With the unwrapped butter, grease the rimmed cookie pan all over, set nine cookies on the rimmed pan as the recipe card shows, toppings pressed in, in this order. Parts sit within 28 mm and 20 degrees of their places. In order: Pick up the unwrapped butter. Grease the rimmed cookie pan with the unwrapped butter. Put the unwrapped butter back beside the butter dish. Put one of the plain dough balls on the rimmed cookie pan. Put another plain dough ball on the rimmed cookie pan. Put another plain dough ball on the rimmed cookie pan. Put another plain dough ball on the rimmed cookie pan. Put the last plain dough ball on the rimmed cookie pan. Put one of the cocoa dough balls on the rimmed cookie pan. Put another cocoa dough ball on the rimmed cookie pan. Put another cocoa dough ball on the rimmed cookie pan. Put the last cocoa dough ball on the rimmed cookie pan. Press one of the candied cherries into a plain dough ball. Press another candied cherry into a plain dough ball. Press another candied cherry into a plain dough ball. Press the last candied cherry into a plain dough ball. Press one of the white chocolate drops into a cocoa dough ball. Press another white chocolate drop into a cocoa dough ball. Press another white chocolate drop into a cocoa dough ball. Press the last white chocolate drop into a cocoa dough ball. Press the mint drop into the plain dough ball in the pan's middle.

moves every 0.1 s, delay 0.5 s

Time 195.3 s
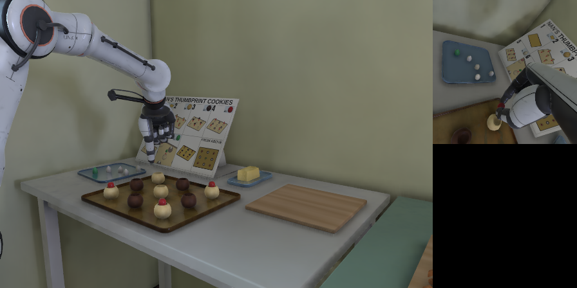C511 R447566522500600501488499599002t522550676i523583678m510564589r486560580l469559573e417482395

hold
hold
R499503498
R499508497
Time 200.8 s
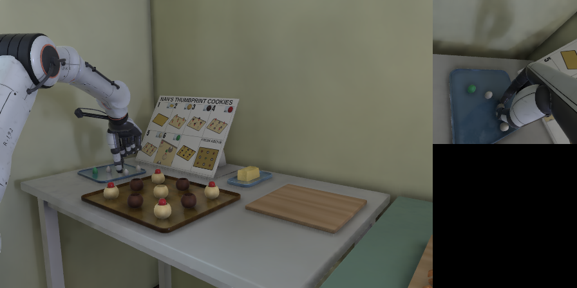C511 R411580551500600500491500600002t521550677i522584678m509562605r486557593l470556584e408495416

R500488498m500500496r500501496l500501497
R502477497
R508468489m500500496r500501496l500501497
R515468480499500500500t502510497m500500496l500501497
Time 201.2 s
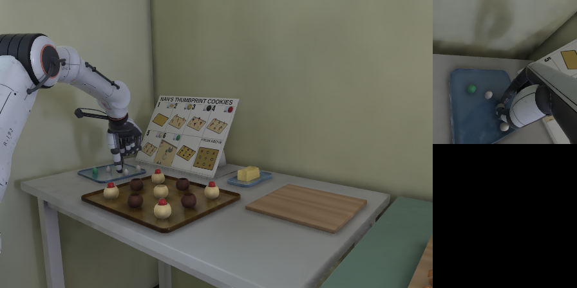C511 R411581551500600500491500600000t522551676i523582677m509562599r486557588l470557580e408495416

R524475470497501500500
R531486463496501501500m500501497r499502498
R534495461495501501500
R536499459495501500500
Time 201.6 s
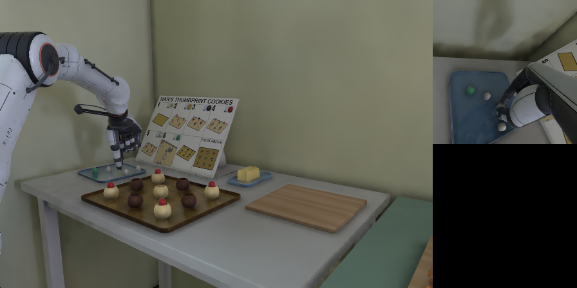C511 R411576550501600501491500600000t521552676i522582677m509562594r486558584l470558576e408494415

R534500460495501500500
R533499459495501500500
R534498458495501499500
R533498458495501499500
